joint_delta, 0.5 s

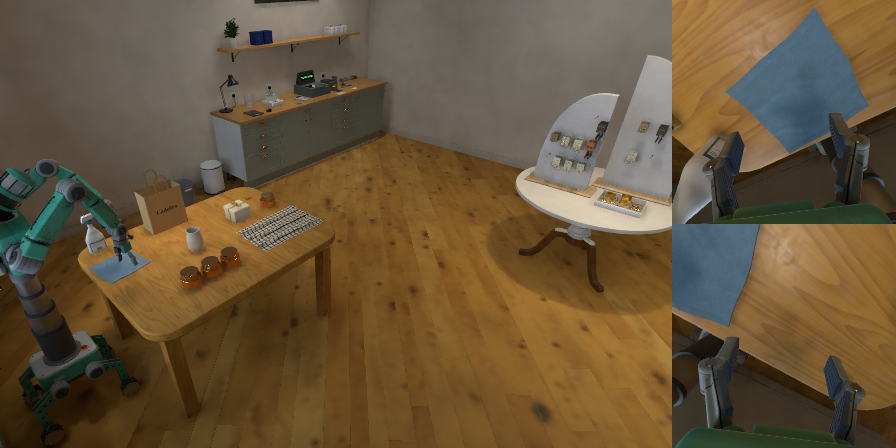R joints 136 -6 11 114 -10 -22 -1, 444 -198 922, 0 0 -100, 38 -93 0, 96. L joints 127 -5 29 97 -34 -38 32, 489 82 935, -1 0 -100, -31 -95 0, 96. Torso joints 355. Base. Camera -96 -2318 2291, 62 59 -52, 68 -73 -1

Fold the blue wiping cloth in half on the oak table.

R437488543401430457400484 L455536496481433502356484 B500500500
